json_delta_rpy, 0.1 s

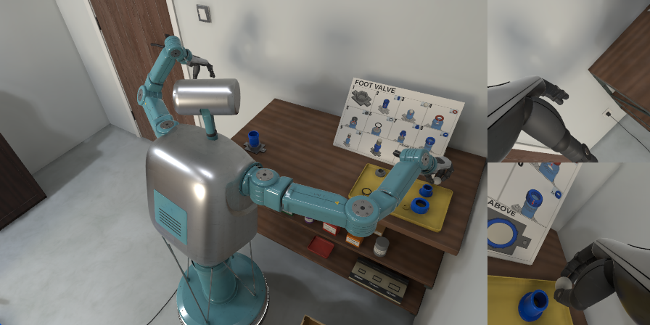R 601 -633 83, 21 -12 -97, 84 -49 24, 20, tips 15 29 124, 21 64 125, 4 65 125. L 439 368 261, 0 0 -100, -100 0 0, 96, tips 15 12 123, 21 -106 124, 4 -106 125. Base. Camera -436 -739 999, 51 54 -67, 66 -75 -10

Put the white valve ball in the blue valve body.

{"right": {"position": {"x": -7.2, "y": 25.3, "z": 7.6}, "rotation": {"roll": 0.0, "pitch": 0.5, "yaw": 2.5}, "grip": 0.05}}
